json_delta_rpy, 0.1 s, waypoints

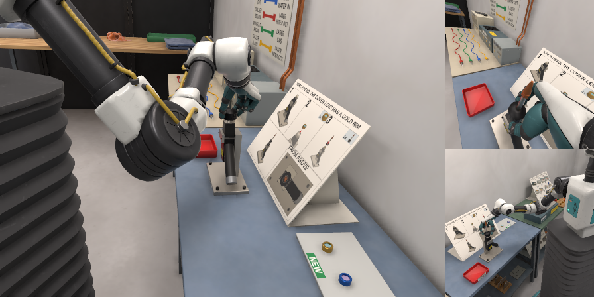R 476 -357 209, 14 35 -93, 93 -36 0, 44, tips 15 17 124, 24 76 126, 6 75 125, -10 42 61, -22 41 54. Base. Camera -329 -638 507, 84 31 -43, 37 -93 6

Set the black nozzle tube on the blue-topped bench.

{"arm": {"position": {"x": 0.1, "y": -0.2, "z": -0.5}, "rotation": {"roll": -0.1, "pitch": 0.1, "yaw": -13.0}, "thumb": {"thumb_x": 0.0, "thumb_y": 1.0, "thumb_z": 0.0}, "index": {"index_x": -0.1, "index_y": 0.4, "index_z": 0.0}, "middle": {"middle_x": 0.0, "middle_y": -0.7, "middle_z": 0.0}, "ring": {"ring_x": 0.0, "ring_y": 0.0, "ring_z": 1.5}, "little": {"little_x": 0.5, "little_y": -1.0, "little_z": 2.2}}, "base": {"forward": -0.1, "left": 0.0, "turn_left": 0.0}}
